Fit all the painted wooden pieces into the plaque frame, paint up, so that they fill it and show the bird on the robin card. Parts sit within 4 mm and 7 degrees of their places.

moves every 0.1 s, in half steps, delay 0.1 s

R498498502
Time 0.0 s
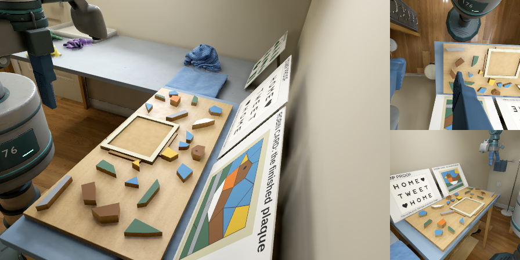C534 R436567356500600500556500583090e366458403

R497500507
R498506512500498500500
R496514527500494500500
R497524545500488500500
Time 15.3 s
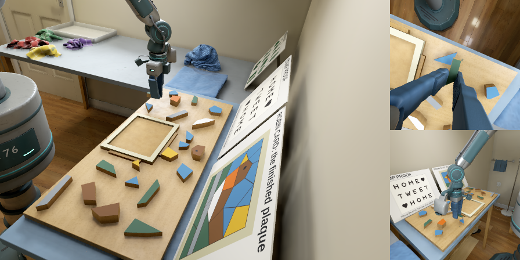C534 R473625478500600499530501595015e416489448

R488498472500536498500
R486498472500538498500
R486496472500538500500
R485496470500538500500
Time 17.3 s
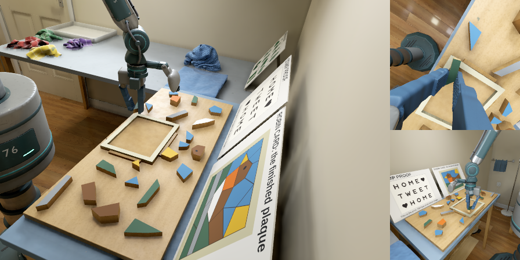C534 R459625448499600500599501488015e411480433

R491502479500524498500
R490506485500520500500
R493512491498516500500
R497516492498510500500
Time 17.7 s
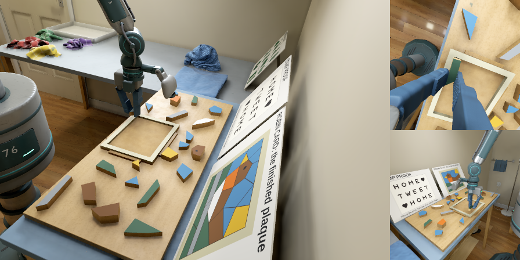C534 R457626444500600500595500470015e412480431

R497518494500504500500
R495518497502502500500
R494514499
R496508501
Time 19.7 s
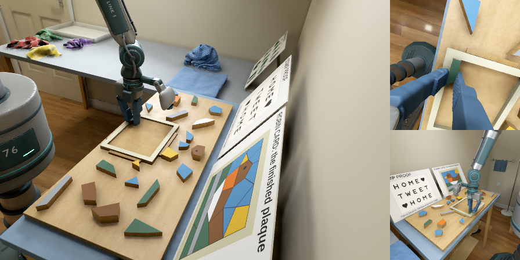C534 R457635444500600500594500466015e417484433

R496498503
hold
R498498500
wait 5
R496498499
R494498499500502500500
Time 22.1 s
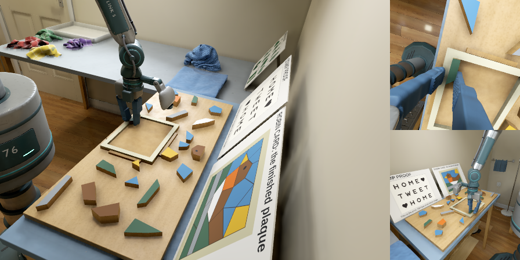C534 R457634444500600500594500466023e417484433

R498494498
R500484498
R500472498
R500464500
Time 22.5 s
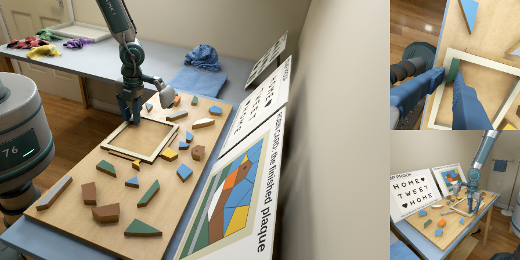C534 R458632443500600500594500466023e415483432

R498466500
R500474500
hold
hold
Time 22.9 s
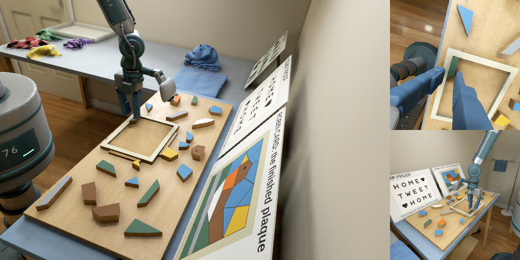C534 R458627444500600500594500466023e412480431

hold
R498488502
R501478508500500500507
R513474516500498500500
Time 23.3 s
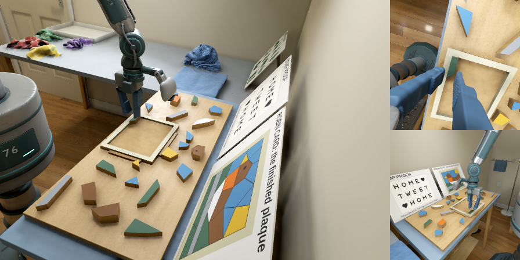C534 R458626444500600500594500466023e411480431

R526476524
R544486538500496500500
R558494550500494500500
R563498555500492500500
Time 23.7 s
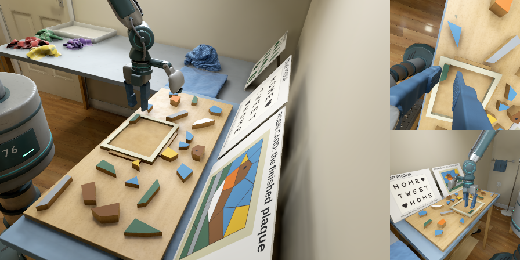C534 R465622450500600500595500468030e411480433

R563496553500492500500
R561496554500492498500
R561498556502494498500
R564498559502494498500
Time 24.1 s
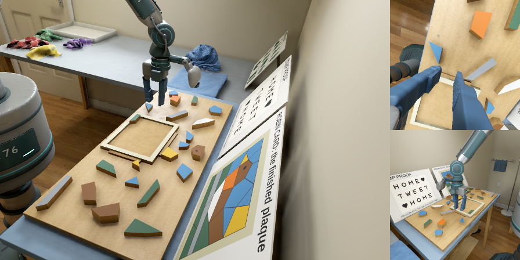C534 R481622463499600499596501473030e419489441

R567498559502492498500
R571498558502492498500
R571498556502494498500
R569496556500494498500
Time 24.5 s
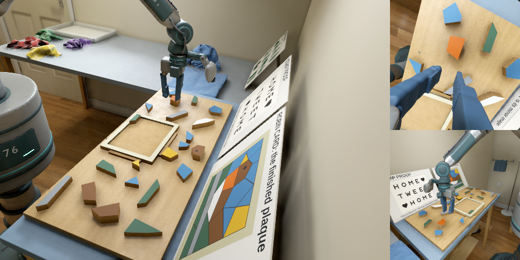C534 R494622474499600500598501478030e424497445

R565494557500492498500
R561500558502492498500
R557508554502494498500
R547518543502496498500
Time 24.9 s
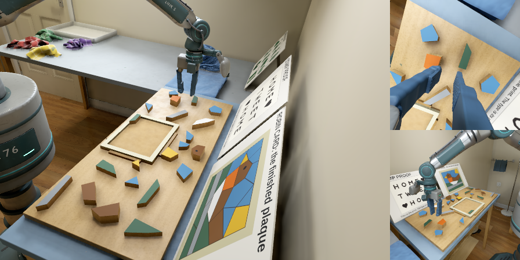C534 R508623486499600500599501483030e431510451

R535522531
R519522519502498498500
R510520511
R503514504
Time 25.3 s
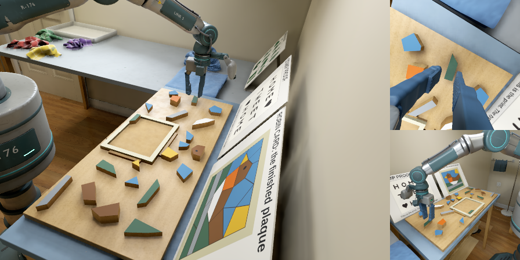C534 R515628493500600500599500485030e436525455

R498510500500500500500
R498504500
hold
hold
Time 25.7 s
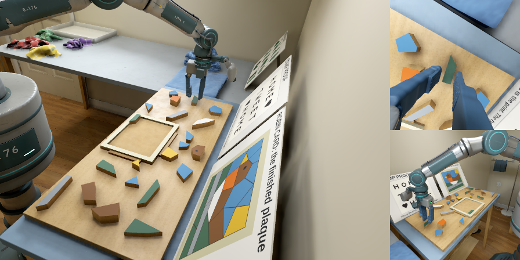C534 R516630493500600500599500485030e437527456

R496496499
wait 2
R496496499
hold
R496494499
hold
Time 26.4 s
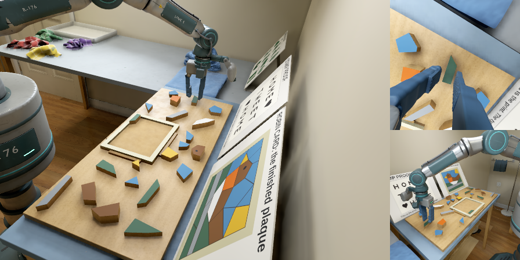C534 R515630493500600500599500485030e436527456

hold
hold
R496498499
R496500499
R496504499
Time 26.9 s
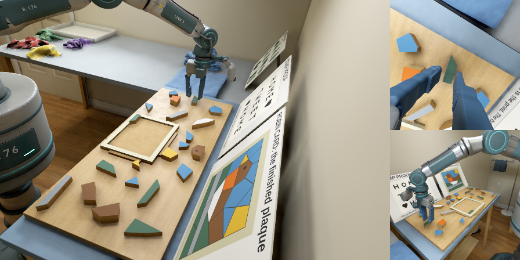C534 R515630493500600500599500485030e436526456

R496508501
R496508501
R496508501
R496510499
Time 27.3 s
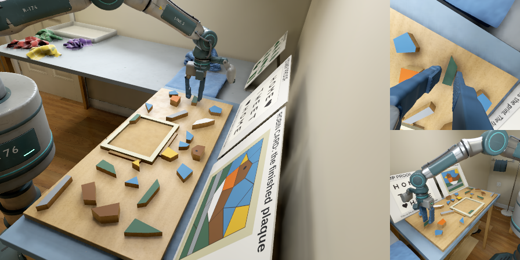C534 R515632493500600500599500485030e437527456

R496510499
R498510498
R498508498
R498508498
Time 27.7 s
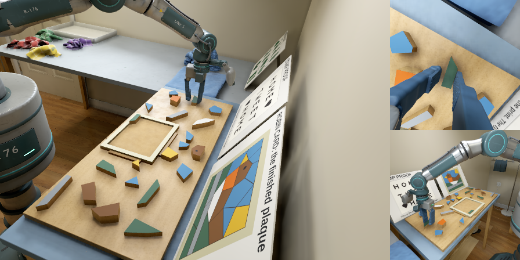C534 R515635493500600500599500485030e437529456

R496504499
hold
hold
R496496501500500500488
hold
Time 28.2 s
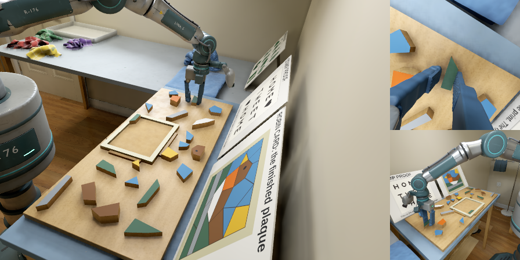C534 R515636493500600500599500485030e437530456

hold
R498496498
hold
hold
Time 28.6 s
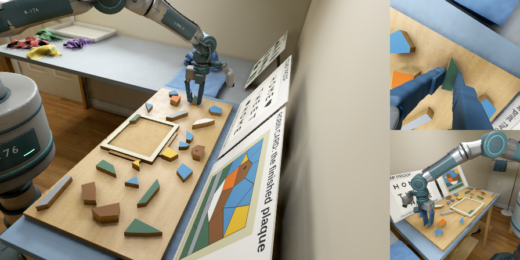C534 R515636493499600500599501485021e437530456

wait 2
R496488501
R496480501
R496470501
R496464499
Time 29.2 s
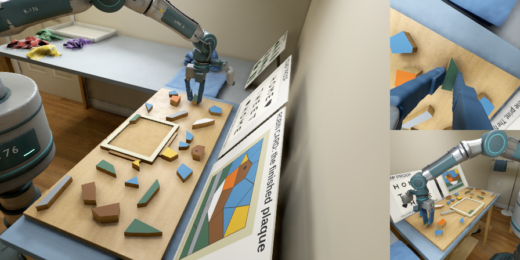C534 R515633493499600500599501485021e437528456

R495458497
R493458493
R488464486500502500500
R480476477
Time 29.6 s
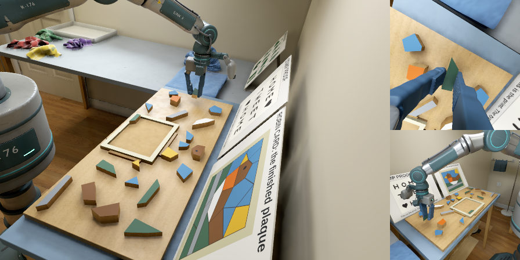C534 R514625492500600500599500485021e435522455

R470486464500502500500
R458494452500502500500
R449496441500504500500
R442496434500504500500
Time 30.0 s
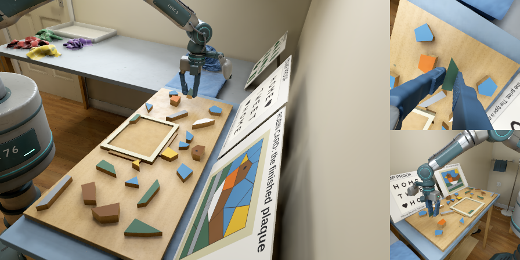C534 R506624482500600500599500483021e431510450

R439494428500504500500
R438492424500504500500
R438494424498504500500
R436496425498504502500
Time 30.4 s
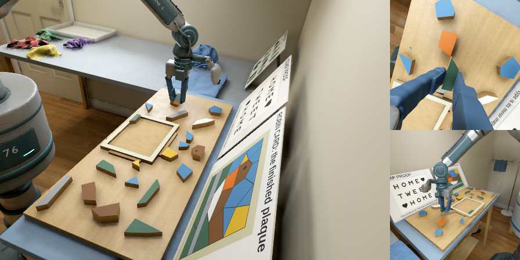C534 R494624467501600500598499480021e425497442

R432496425498504502500
R430494424500504502500
R430492426500504500500
R432492425498506500500
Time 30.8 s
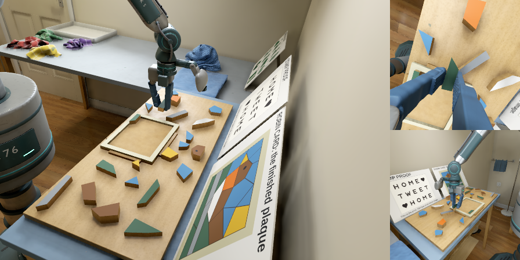C534 R480623451500600501597500477021e419487434

R432498427
R433504429498504502500
R436506427500504502500
R438502424500504500500
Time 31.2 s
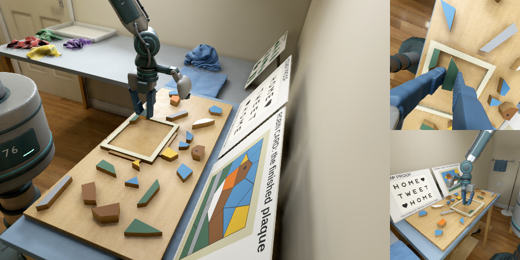C534 R467624436500600501597500474021e414481426

R438498426498504500500
R439496432498504502500
R447502441498504502500
R456508448498504500500
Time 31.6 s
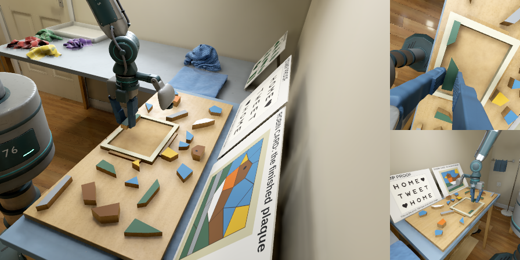C534 R455624422500600500596500471021e409476418

R467514458
R477516467
R485518482
R489520492
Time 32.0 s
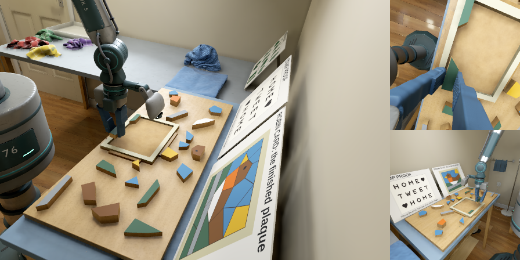C534 R450627415500600500595500470021e410476415

R493516497
R496512499
hold
hold
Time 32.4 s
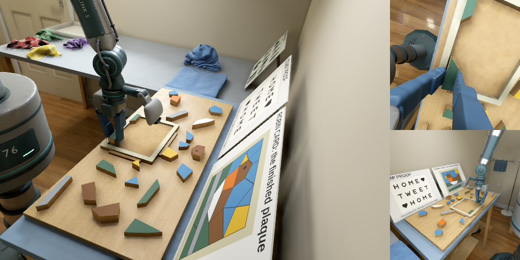C534 R449631414500600500595500470021e413479415

hold
R496500499502502500500
R496504499
R496506499500502500500
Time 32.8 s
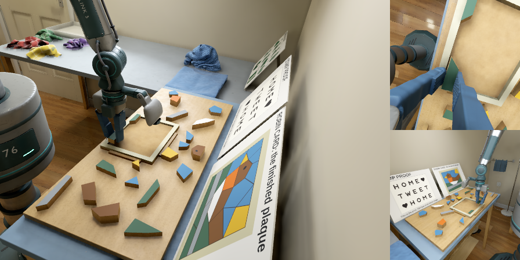C534 R449632414500600500595500469021e413479414

R496506501
R496506501
R494504501
R494504499
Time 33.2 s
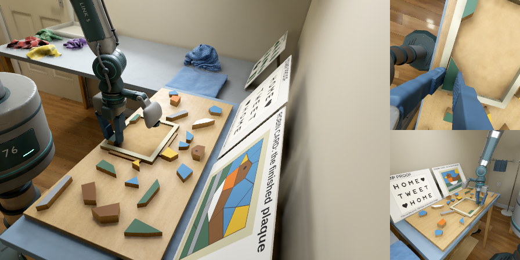C534 R449634414500600500595500469021e414480415

hold
R495502497
hold
R496500499
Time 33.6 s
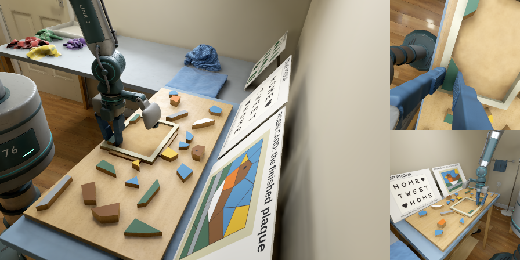C534 R448634414500600500595500469021e415481414

R494500499
hold
R498498500
hold
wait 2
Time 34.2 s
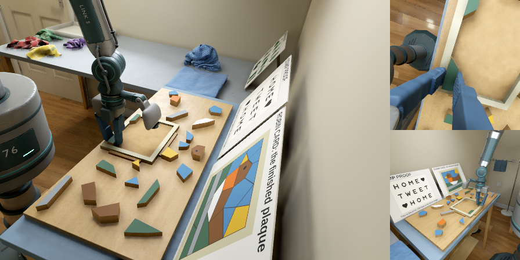C534 R448634414500600500595500469021e415481414

hold
hold
R496498499
R494498499500502498500
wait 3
R494498501500500502508
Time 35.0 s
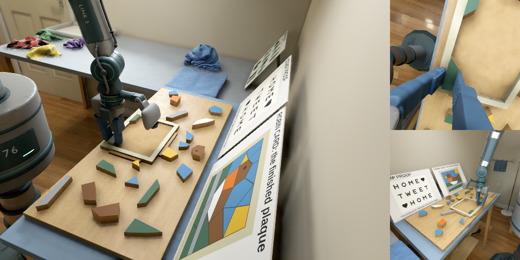C534 R448634414501600500595499468021e415480414

hold
hold
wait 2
R496500501
R498498500
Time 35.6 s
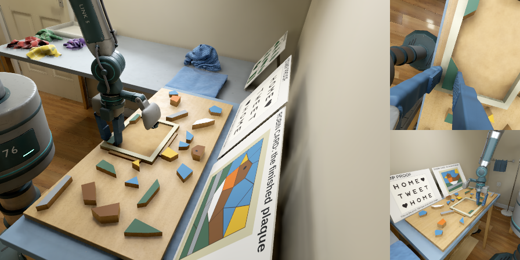C534 R448634414500600500595500468028e415480414

R498494500
R500486500
R500474498
R500470500
R498472500
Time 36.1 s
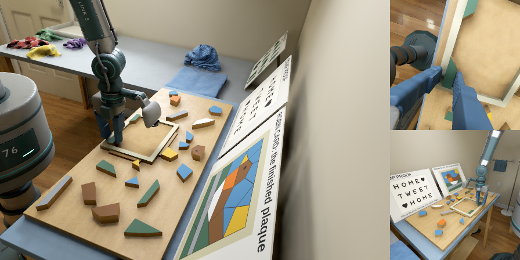C534 R448631414500600500595500468029e412478414

R498478500
R498486500
hold
R498496500
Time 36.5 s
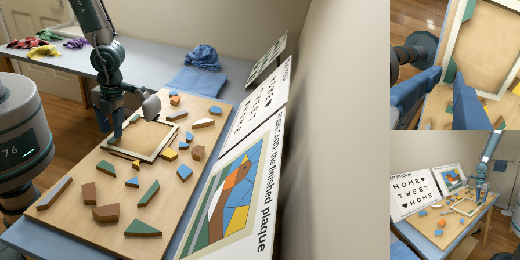C534 R448628414500600500595500468029e409476414

hold
hold
hold
R498488500
R498480498
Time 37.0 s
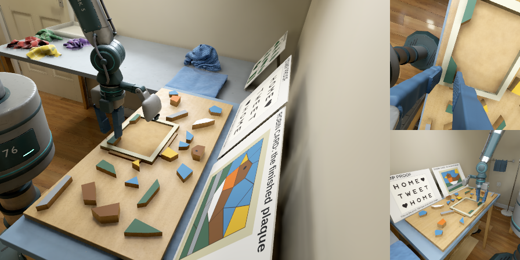C534 R449627414499600500595500468029e409476414

R498474498
R498474498500496500500
R499482496500492500500
R499492494500488500500
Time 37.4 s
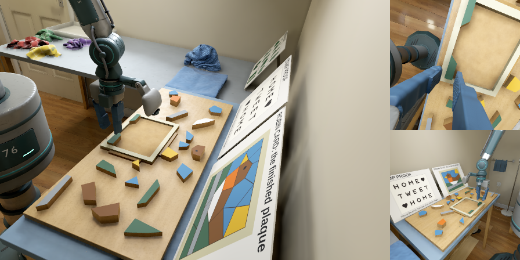C534 R449622414500600500596500471029e405473414

R500498488500484500500
R504498485500478500500
R507498481500470500500
R511498476500464500500
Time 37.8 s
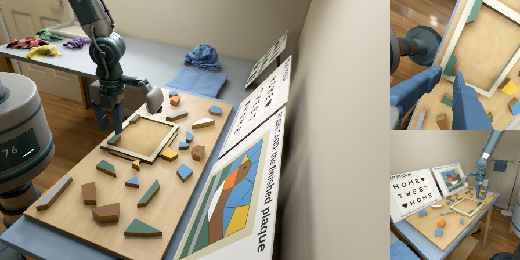C534 R450622412500600500599500483029e405473413

R512498474500458498500
R514498474502454498500
R518498471500450500500
R520498469500448500500
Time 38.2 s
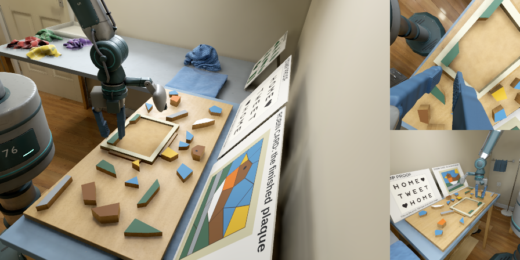C534 R453622406500600501599500515029e407474410

R520496469500446500500
R518496469500446500500
R516496469500446498500
R514498470500446498500
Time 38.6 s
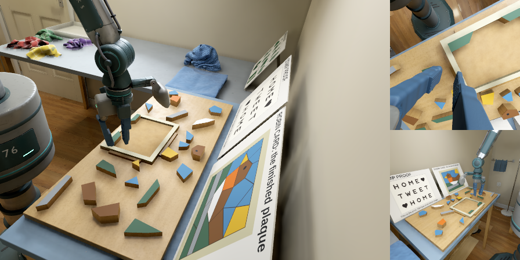C534 R458622399500600500583500556029e409476406

R514498470500446500500
R514498470500446500500
R516496469500446500500
R517494467500446498500
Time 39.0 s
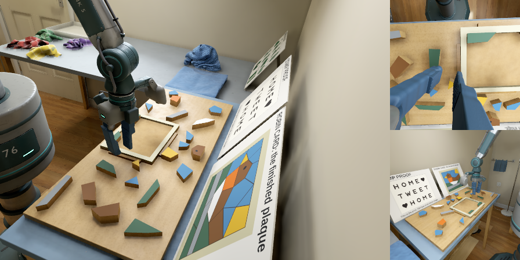C534 R461622393500600501554500584029e410478402

R518496469500446500500
R516498469498446500500
R515500467498446500500
R515498467500446498500
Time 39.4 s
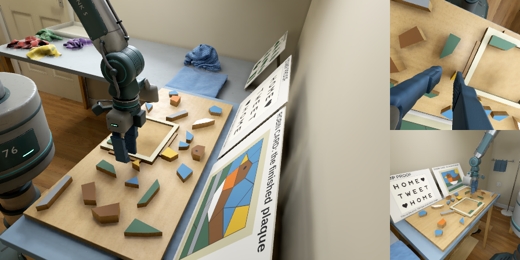C534 R465622386500600500517500599029e412480399

R517498467500446500500
R518496471500446500500
R518498471500446500500
R518498471500448500500
